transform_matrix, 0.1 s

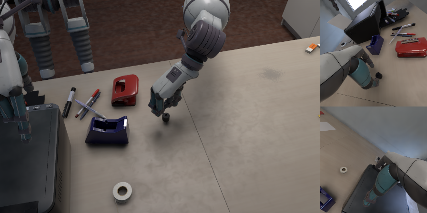R 689 7 303, 0 0 -100, 100 0 0, 83, tips 21 -14 152, 22 125 154, 8 54 93. L 570 351 73, 0 0 -100, -42 91 0, 27, tips 21 -25 153, 22 -91 154, 8 -54 93. Camera 1114 191 764, -62 16 -77, 24 97 1
right matrix: -0.001 1.000 0.001 0.689 1.000 0.001 -0.003 0.007 -0.003 0.001 -1.000 0.303; gripper: 0.083; thumb: 0.021 -0.014 0.152; index: 0.022 0.125 0.154; middle: 0.008 0.054 0.093
left matrix: -0.906 -0.423 0.003 0.570 -0.423 0.906 0.002 0.351 -0.004 0.001 -1.000 0.073; gripper: 0.027; thumb: 0.021 -0.025 0.153; index: 0.022 -0.091 0.154; middle: 0.008 -0.054 0.093

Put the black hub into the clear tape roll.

right matrix: -0.001 1.000 0.001 0.689 1.000 0.001 -0.003 0.008 -0.003 0.001 -1.000 0.303; thumb: 0.021 -0.013 0.152; index: 0.022 0.130 0.153
left matrix: -0.906 -0.423 0.003 0.570 -0.423 0.906 0.002 0.350 -0.003 0.001 -1.000 0.065; gripper: 0.028; index: 0.022 -0.092 0.154; middle: 0.008 -0.055 0.093
